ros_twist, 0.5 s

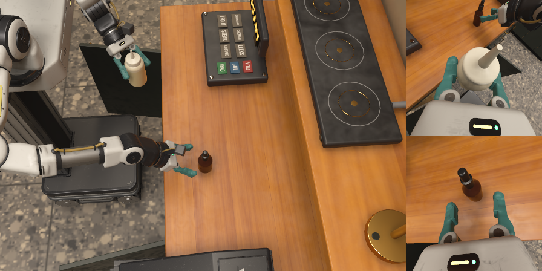R 480 -387 975, 76 7 -65, 8 -100 0, 66. L 342 -132 1069, 49 -66 -58, -80 -60 0, 57. Camera 492 -832 2013, 3 45 -89, 100 -7 0

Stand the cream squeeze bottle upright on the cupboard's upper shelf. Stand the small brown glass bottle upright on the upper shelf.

right_twist: {linear: {x: 0.083, y: 0.013, z: -0.063}, angular: {x: 0.00, y: -0.01, z: 0.01}}
right_gripper: {position: 0.066}
left_twist: {linear: {x: -0.032, y: 0.018, z: 0.013}, angular: {x: 0.00, y: -0.01, z: -0.03}}
left_gripper: {position: 0.052}
